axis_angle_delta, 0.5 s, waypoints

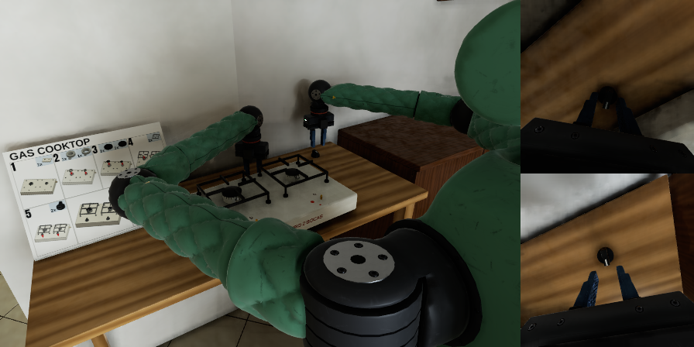R 958 -206 865, 0 0 -100, -3 -100 0, 34. L 888 98 831, -1 0 -100, -62 -79 0, 34. Camera -139 432 1408, 83 -29 -47, -35 -93 -5

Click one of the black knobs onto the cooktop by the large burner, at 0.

right position: 0.0 0.0 0.0
left position: 0.0 0.0 -0.8; rotation: 0.02 -0.95 0.32 0.1
